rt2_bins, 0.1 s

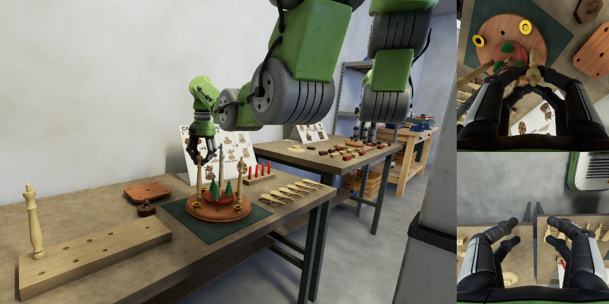R 242 -630 1020, 0 0 -100, 0 100 0, 46, tips 18 -31 147, 18 31 146, -18 31 146, -18 -31 146. L 562 31 938, -1 0 -100, 87 49 -1, 8, tips 18 12 146, 18 -12 146, -18 -6 144, -18 6 144. Base. Camera -99 512 1160, 71 -66 -22, -67 -74 5

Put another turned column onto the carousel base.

0 128 128 128 128 128 128 160 128 128 128 128 128 128 128 128 128 128 128 128 127 128 127 128 128 128 255 128 128 128 128 128 128 128 128 128 128 128 128 128 128 128
